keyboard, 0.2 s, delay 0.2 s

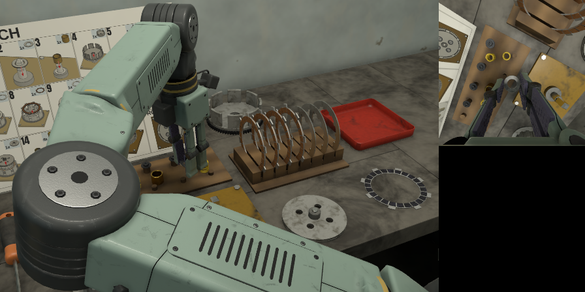R -69 467 638, 3 100 5, 74 1 -67, 30. Base. Camera 538, -1 57 82, 100 3 0

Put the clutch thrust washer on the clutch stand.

> d11 r7 s29 i4 l3 x3
